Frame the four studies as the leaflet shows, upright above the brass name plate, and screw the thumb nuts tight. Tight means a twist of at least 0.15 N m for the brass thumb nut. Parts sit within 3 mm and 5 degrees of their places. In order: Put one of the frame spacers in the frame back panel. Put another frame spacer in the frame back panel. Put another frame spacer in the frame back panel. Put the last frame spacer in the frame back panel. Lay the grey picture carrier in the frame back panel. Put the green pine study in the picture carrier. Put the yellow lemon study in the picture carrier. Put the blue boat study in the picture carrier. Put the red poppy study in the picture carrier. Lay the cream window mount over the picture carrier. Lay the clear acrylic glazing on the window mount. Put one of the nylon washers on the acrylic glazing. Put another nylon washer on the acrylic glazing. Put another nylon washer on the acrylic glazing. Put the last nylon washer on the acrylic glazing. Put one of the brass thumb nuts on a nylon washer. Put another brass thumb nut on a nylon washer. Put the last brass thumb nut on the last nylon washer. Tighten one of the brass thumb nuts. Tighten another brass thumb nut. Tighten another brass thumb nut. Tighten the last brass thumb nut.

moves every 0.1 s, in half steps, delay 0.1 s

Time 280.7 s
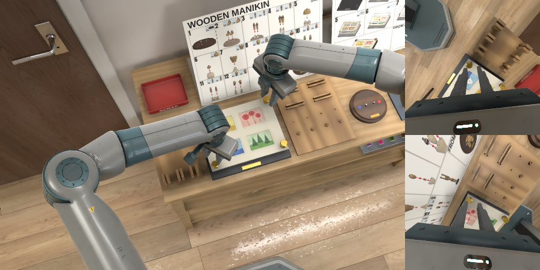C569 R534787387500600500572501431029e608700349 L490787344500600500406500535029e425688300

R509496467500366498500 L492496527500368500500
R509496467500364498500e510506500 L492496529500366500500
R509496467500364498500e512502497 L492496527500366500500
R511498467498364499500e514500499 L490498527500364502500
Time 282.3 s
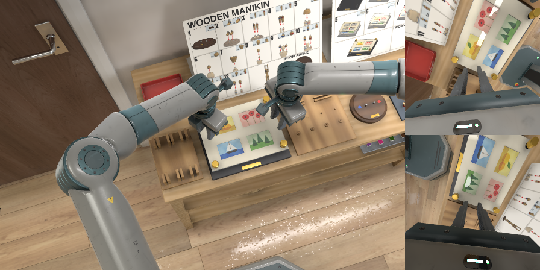C569 R540786368500600500438500578029e620698347 L485786362500600499587499450029e435682304

R508498465500364500500 L492498529500364500500
R509498467500364500500 L492496529502364500500e514508509
R509496467500364500500 L492496527500366500500e512514509
R509496467500366500500 L492496527500366500500
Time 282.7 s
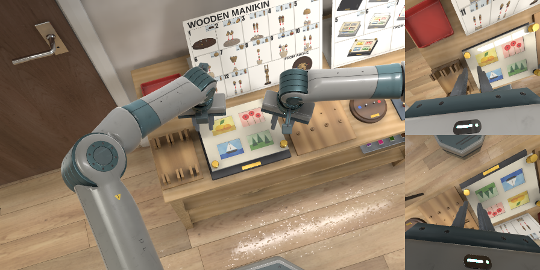C569 R541786363500600500403500524029e622699347 L484786367501600499599499514029e437681305

R509496467500366500500 L492496527500366500500e514514509
R509498467500370500500 L492496527500366500500e512520509
R507498470500376500500 L490496527502364501500e517514510
R506498472500390500500 L492498527502370500500e515518511
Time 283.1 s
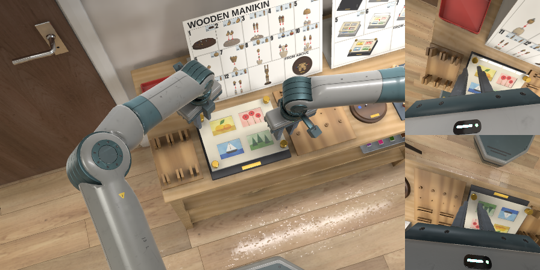C569 R542786358500600501416500445029e625698346 L483786372501600500556500583029e439683307

R505496476500406500500 L491498525502376500500e512518509
R506496480500426498500 L493498522500392500500e512520507
R503498485500446498500 L494498518500406500500e516512508
R502498489500464500500 L495498514500428500500
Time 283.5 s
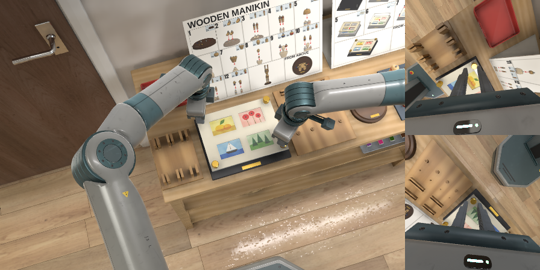C569 R543786355500600501446500416029e625698346 L482786375501600500502500600029e440684308

L496496509500446500500
L497496505502466500500
hold
hold
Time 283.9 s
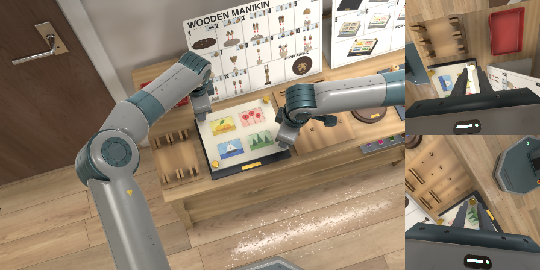C569 R543786354500600500457500410029e626698346 L481786377500600500473500596029e442684308

hold
hold
L500498498
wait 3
R500520498500500498500 L499520496498504500500
R500540498 L501540496499508502500
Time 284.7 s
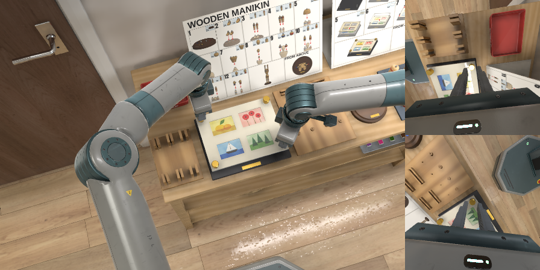C569 R543786354500600500457500410029e626698346 L481786377501600501471499596029e442684308

R500550498500502498500 L501552496499508502500
R500546500 L500548498
R500530498 L499532496
R501516496500500500500
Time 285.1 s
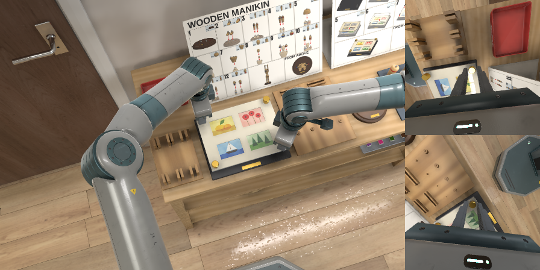C569 R543794354501600500456500410029e624703346 L481794377500600500475500597029e443690310

hold
hold
hold
hold
R500498498500500500471 L500498498500500500471
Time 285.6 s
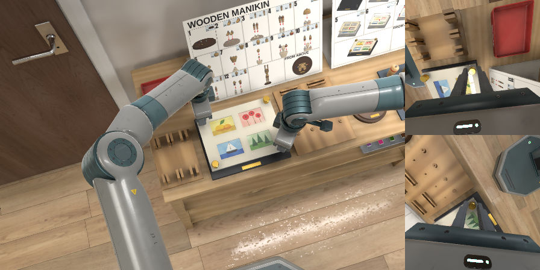C569 R543795354500600500456500410029e624703346 L481795377499600500475500597029e443690310

hold
hold
R500498498
R500498498500524500500 L500498498500526500500
